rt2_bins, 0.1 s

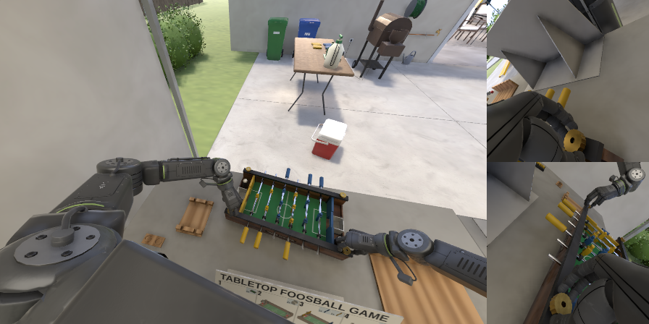R 400 -259 104, 1 0 -100, 11 99 1, 22, tips 12 20 105, 21 56 105, 5 53 104, -8 36 47, -18 35 42. L 388 188 104, 0 1 -100, 61 79 0, 22, tips 12 -21 104, 21 -56 105, 5 -56 106, -9 -36 47, -18 -35 43. Base. Camera 127 28 746, 62 24 -75, 36 -93 0

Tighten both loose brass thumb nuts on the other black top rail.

0 128 128 128 128 128 156 156 128 124 128 128 133 128 128 133 129 128 128 128 128 127 129 128 128 128 129 127 168 151 128 132 128 127 122 128 128 124 128 128 129 130 128 128 129 128 128 128
